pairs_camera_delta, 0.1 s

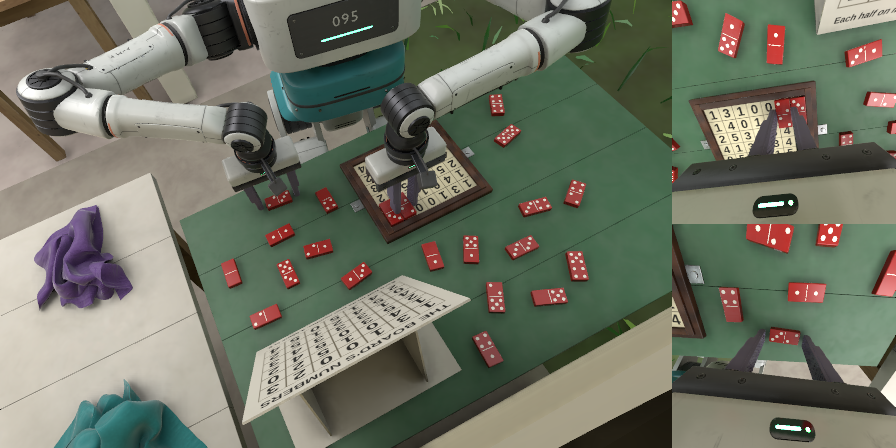R -123 -58 929, 7 35 93, -93 36 -7, 69. L 133 -43 870, 11 47 88, -89 43 -11, 26. Base. Camera 1574, -12 -47 -88

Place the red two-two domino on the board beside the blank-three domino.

R: rotation rx=-0.1 ry=+0.0 rz=+0.0 grip=-40 | L: rotation rx=-0.2 ry=+0.1 rz=+0.0 grip=+15 | base forward=+0 left=+0 turn_left=+0.0
